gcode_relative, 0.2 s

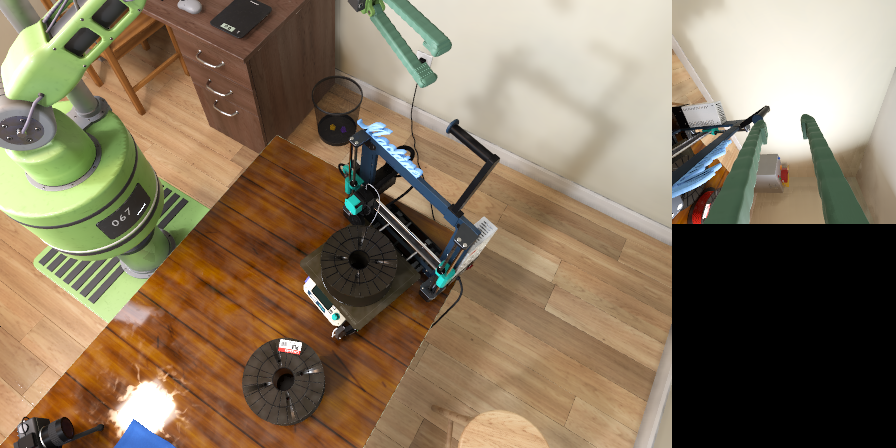R 732 506 605, 91 -38 -14, 13 -5 99, 70. Camera 945 -162 1233, -25 38 -89, 84 55 0

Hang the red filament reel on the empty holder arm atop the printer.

G91 G1 X0.7 Y-7.8 Z-1.7 A0.7 B0.8 C-0.4 S69.8
